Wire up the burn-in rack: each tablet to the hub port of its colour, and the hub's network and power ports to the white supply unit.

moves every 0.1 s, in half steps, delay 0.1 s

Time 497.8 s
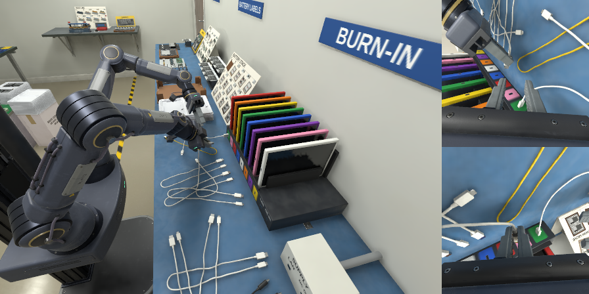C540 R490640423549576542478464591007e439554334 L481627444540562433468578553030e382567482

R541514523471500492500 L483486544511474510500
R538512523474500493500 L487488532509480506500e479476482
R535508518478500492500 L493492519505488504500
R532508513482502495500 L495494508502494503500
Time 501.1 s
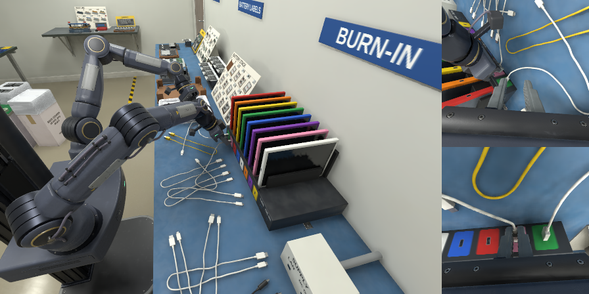C540 R510645432555582513477500597007e446572357 L477624455548571448451571551027e374558476

R513496501
R510496501 L501498497500500500497
hold
hold
hold
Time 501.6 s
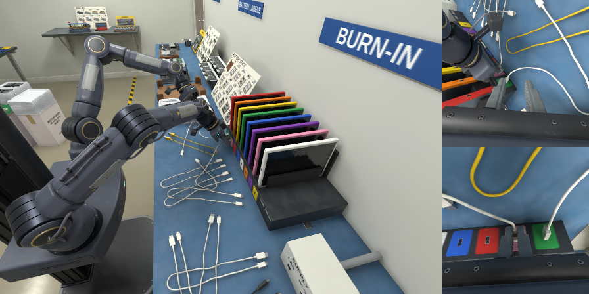C540 R511645433555582513477500597007e447573357 L477624455548571448451571551030e375559476

hold
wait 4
R506496501
R503496501 L499500498500500500503
R500496500
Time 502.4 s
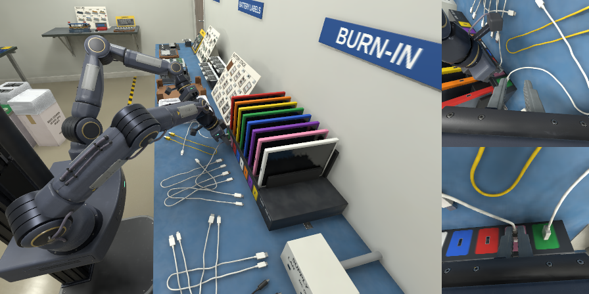C540 R511646433555582513477500597007e447573357 L478624455548571448451571551028e375559476

R497496499
L498496497502500499497
hold
L496498498
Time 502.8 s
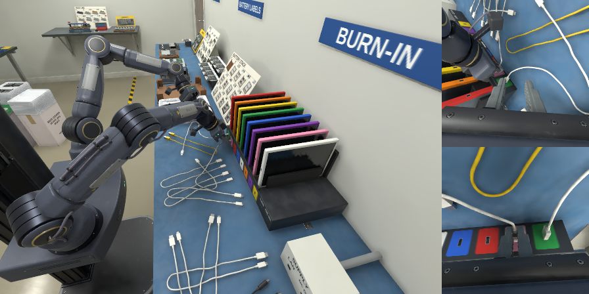C540 R511646433556582513477500597007e447572357 L478624455549571449452571552031e375558476

hold
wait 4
R498496501 L499498498500500500503
R498496501500500500512
hold
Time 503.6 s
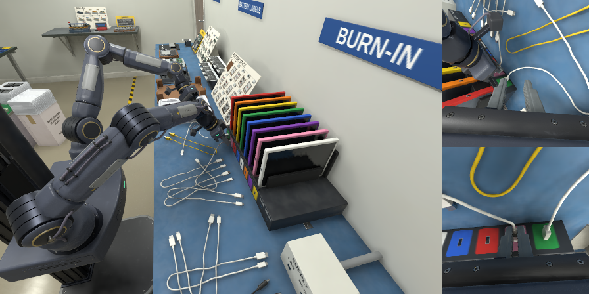C540 R511646433556582513477500597007e447572357 L477624455549571449452571552028e374558476

L499498498500500500497
hold
hold
hold
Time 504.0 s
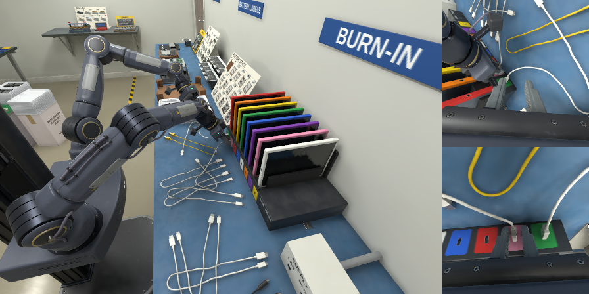C540 R511645433556582513477500597019e446573358 L477624455548571449451571551028e374558476

hold
R497494495 L498498497
R494488494
R490480495 L498498497500500500503
R485476495
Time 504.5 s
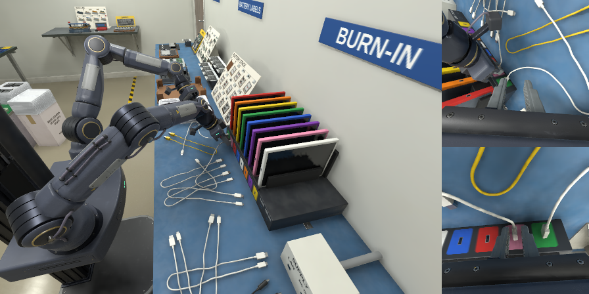C540 R511644433556582513477500597019e446572357 L477624455548571449451571551028e374558476

R480474494 L499498498
R478472492
R479474490e496484483 L499498498500500500497
R479480482
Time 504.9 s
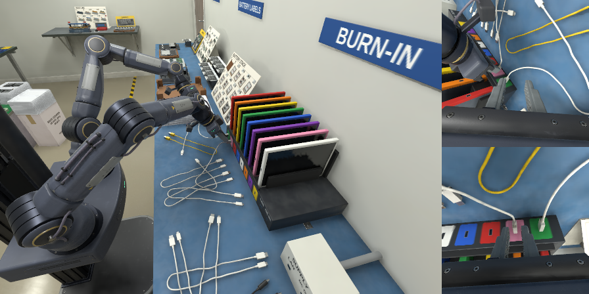C540 R507639432556582513477500597019e444568355 L477624455548571448451571551031e374558476

R477484467503500501500
R474482455506500501500 L500498496
R471480440506500501500 L502498489504502502500
R469480434507500503500 L507500481508504505500
